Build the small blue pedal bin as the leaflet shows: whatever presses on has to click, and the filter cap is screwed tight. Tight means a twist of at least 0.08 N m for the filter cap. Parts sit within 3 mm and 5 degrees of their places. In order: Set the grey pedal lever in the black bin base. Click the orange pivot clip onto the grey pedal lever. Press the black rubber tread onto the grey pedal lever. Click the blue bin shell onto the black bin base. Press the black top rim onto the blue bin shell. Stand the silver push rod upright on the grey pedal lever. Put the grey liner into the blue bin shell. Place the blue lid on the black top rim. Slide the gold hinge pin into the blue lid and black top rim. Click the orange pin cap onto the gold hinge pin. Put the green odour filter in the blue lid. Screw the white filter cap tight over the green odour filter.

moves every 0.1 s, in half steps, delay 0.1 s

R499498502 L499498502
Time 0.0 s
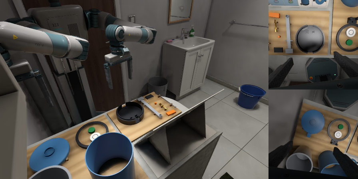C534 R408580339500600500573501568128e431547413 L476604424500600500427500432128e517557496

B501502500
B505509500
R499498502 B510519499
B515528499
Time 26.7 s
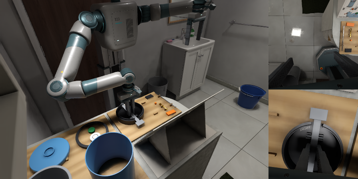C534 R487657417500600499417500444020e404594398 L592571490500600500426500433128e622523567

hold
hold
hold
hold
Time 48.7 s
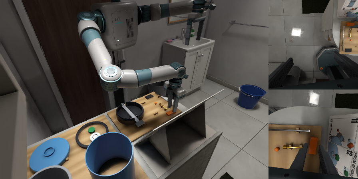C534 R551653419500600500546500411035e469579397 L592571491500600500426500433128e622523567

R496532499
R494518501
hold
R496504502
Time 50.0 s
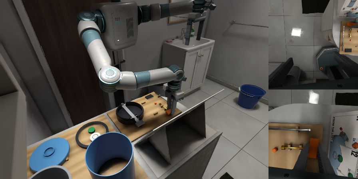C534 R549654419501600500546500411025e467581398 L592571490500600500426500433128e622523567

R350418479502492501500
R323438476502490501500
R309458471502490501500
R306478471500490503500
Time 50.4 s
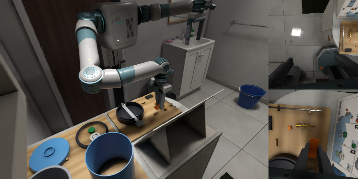C534 R528642416502600500550499413025e450575389 L592571490500600500426500433128e622523567

R315500470500490503500
R331520472500490503500
R370542476
R411554488
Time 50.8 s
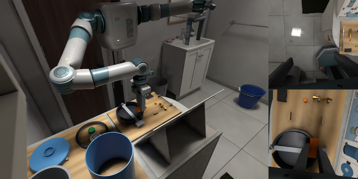C534 R501642411501600500554499416025e422571384 L592571490500600500426500433128e622523567

R451546495
hold
hold
hold
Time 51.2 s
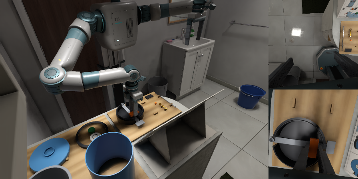C534 R492649409501600500555500417025e411572386 L592571490500600500426500433128e622523567

hold
hold
R499500502
R498504503502500501500
R496508505
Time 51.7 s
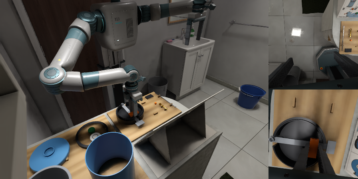C534 R492649409501600500555500417025e410573386 L592571490500600500426500433128e622523567

R495510504
R496512502
R496514502
R498514503
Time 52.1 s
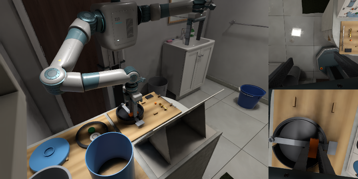C534 R492651410500600501555501417025e410573386 L592571490500600500426500433128e622523567

R498516503
R499516502
R499516502
R499514502
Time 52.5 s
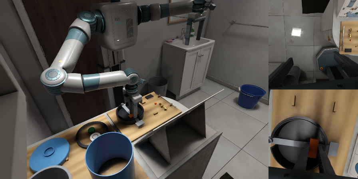C534 R491654410500600501555501417025e410575387 L592571490500600500426500433128e622523567

R499514502
R499498502
hold
hold
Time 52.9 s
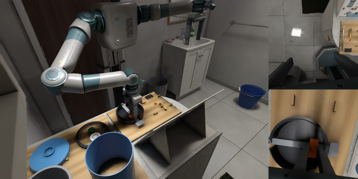C534 R491654410500600500555500417025e410575387 L592571491500600500426500433128e622523567

hold
hold
hold
hold
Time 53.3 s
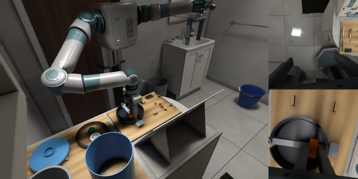C534 R492654410500600501555501417025e410575387 L592571490500600500426500433128e622523567

R500496500
hold
R502498501
R502504501
R499510502
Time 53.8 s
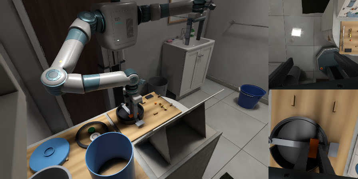C534 R492654410500600501555501417025e411575387 L592571490500600500426500433128e622523567

R499512502
R497516500
R499498502
hold
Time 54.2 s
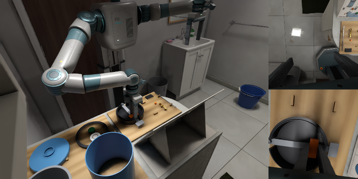C534 R492655410499600500555500417025e411575387 L592571491500600500426500433128e622523567

hold
hold
hold
hold
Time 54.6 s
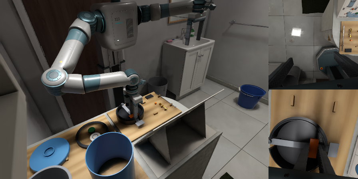C534 R492654410500600501555501417025e411575387 L592571490500600501426501433128e622523567

hold
R499502502
R499504502
R499506502
R499508502
hold
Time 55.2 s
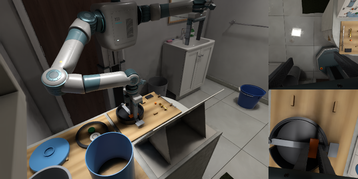C534 R492654410500600500555500417025e411575387 L592571490500600500426500433128e622523567

R497506500
R499504502
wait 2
R500506500
R498504499
R496504499
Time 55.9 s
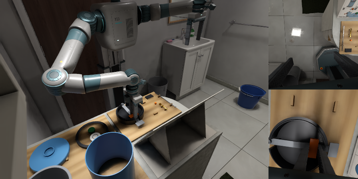C534 R492655410499600500555501417025e411575387 L592571490500600500426500433128e622523567

R496504502
hold
R496504505
R498506503
hold
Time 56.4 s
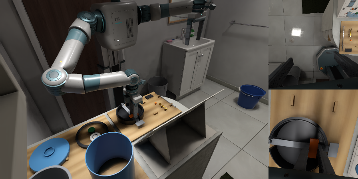C534 R492654410500600500555500417025e411575387 L592571490500600500426500433128e622523567

R499504504
hold
R502504504
R502506501
hold
R500504500
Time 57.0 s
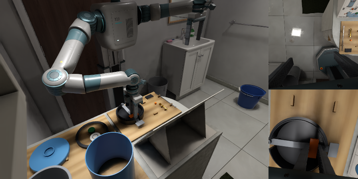C534 R492655410499600500555501417025e411576387 L592571490500600500426500433128e622523567

hold
R500504497
R498504496
R497504498
R494504498
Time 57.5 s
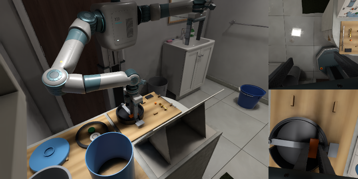C534 R492654410499600501555501417025e411575387 L592571490500600500426500433128e622523567

hold
R491506498
R490506500
R490504503
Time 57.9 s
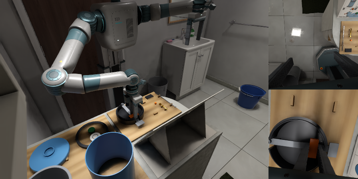C534 R492654410500600501555501417025e411575387 L592571491500600500426500433128e622523567

R497500500
R500500500
R502504501
R502506501498500499500
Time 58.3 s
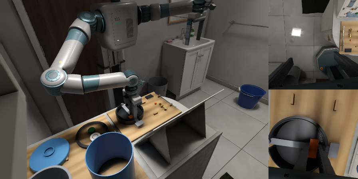C534 R491655409500600501555500417025e410576387 L592571490500600500426501433128e622523567

R502508501
R500508500
R499510502
R499512502500500500500
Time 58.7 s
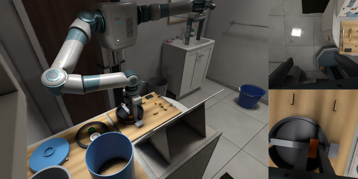C534 R491656409500600500555500417025e410576387 L591571490500600500426500433128e622523567

R499510502
R499508502502500501500
R496506502
R496504502503500502500
R500498500500500500500
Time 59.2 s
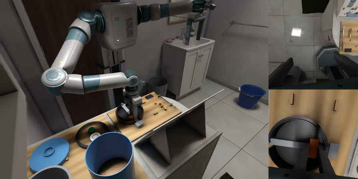C534 R491656409500600501555501417025e410576387 L592571490500600500426500433128e622523567

hold
hold
hold
hold
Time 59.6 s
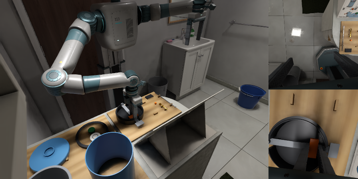C534 R491656409499600501555501417025e410576387 L592571490500600500426500433128e622523567

hold
R499500502500500500514
R499500502498500499510
hold
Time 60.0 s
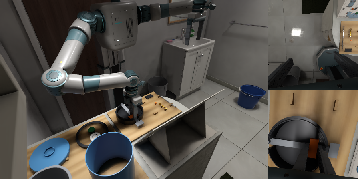C534 R492656409500600501555501417039e410576387 L592571490500600500426500433128e622523567

hold
R497498500500500500500
R497494500
R497486500
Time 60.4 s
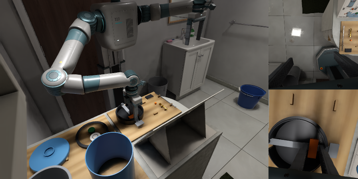C534 R491656409500600500555500417035e410576387 L592571490500600500426500433128e622523567

R499480502
R499476502
hold
hold
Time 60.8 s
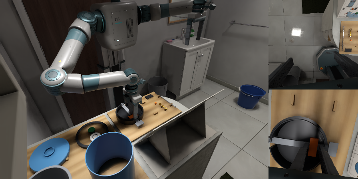C534 R491653409500600500555500417035e410575387 L592571490500600500426500433128e622523567

hold
R499498502500500500473
hold
R499498502
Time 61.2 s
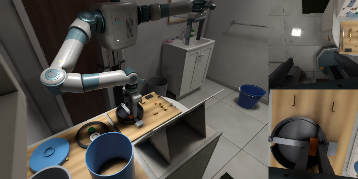C534 R491652409500600500555500417009e410574387 L592571490500600500426500433128e622523567

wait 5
R500498500
hold
hold
hold
R499500502
R499504502
R499508502
R499512502
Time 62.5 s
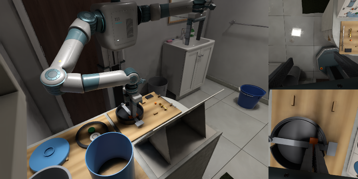C534 R492653409500600500555500417006e410574387 L592571490500600500426500433128e622523567

R499514502
R498512503
hold
R500500500
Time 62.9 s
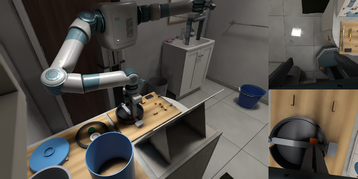C534 R492653409500600500555500417006e410575387 L591571491500600500426500433128e622523567

R499498502
hold
hold
hold
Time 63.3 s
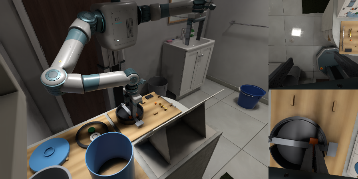C534 R492653409500600500555501417006e410575387 L592571490500600501426500433128e622523567

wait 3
R500494503500498500500
R505474514500490500500
R515450529500476500500
R539442565500446500500
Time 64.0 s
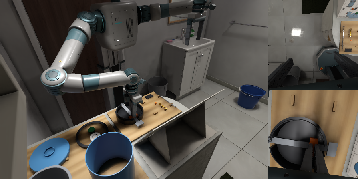C534 R492653410500600501556501417006e411575387 L592571490500600500426500433128e622523567

R559446598500416500500
R574460624500392500500
R580472639500380500540
R580484646500374500540
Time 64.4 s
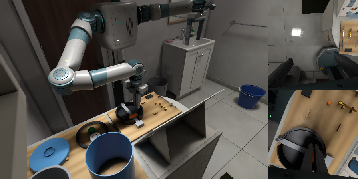C534 R499645421500600500582500442006e422574385 L591571490500600501426501433128e622523567

R576492648500374500540
R573500648500374500521
R571506644500380500500
R561516624500396500500
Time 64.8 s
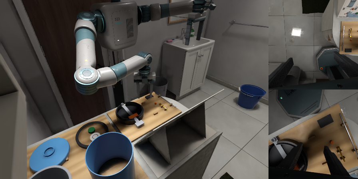C534 R512643444500600500600500505067e447576389 L592571490500600501426501433128e622523567

R548524599501418498500
R527522563501448498500
R512514534501472498500
hold
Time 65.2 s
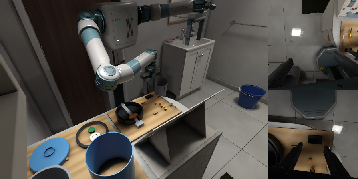C534 R520646460500600500586501552067e466578396 L592571491500600500426500433128e622523567

R499500504
hold
hold
R498524496
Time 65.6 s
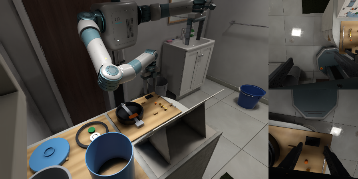C534 R521647462500600500583500556067e467578396 L592571490500600500426500433128e622523567

R496548495
R495564494
R495562496
R497546498500500500500
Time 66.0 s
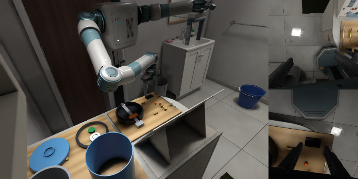C534 R521652461500600500583500556067e466581397 L592571491500600500426500433128e622523567

R497532500
R497516500
hold
hold
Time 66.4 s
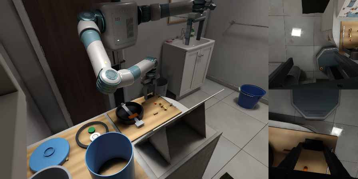C534 R521659461499600500583500556067e465584398 L592571490500600500426500433128e622523567

R497500500
hold
hold
R497498500500500500460
R497498500500500500460
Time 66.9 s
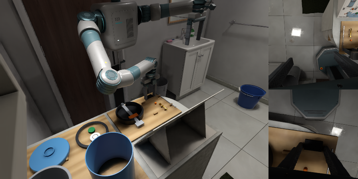C534 R521659461500600500583500556067e465584398 L592571490500600500426500433128e622523567

R497498500500500500460
R497498500500500500490
R497484498500504500490
R494460491500512500490
R488438473502538501500
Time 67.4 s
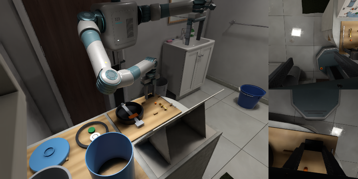C534 R520659461499600500583501556054e465584398 L592571490500600500426500433128e622523567

R477428447503574502500
R468432426503606502500
R464444412504626505500
R461456405502636507500
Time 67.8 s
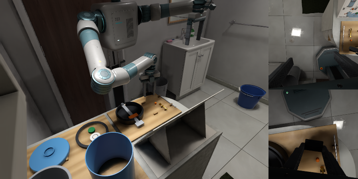C534 R518649455499600502596501528054e459581394 L592571491500600500426500433128e622523567

R461466403501640508500
R462474401500642510500
R464478402500644510500e416492482
R464484402500644510500
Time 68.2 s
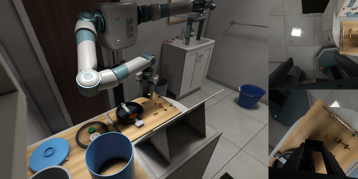C534 R512643439497600505586505449054e445580390 L592571490500600500426500433128e622523567

R465490401499644512500
R464494402498644513500
R463494399496644515500
R463498399496642515500
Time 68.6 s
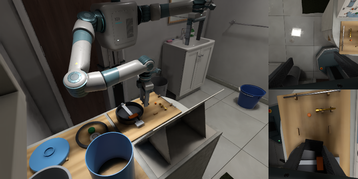C534 R507641423495600508526509404054e433579388 L592571490500600500426500433128e622523567

R465504398495642516500
R468512400495638516500
R471522405495632516500
R474532418495614514500
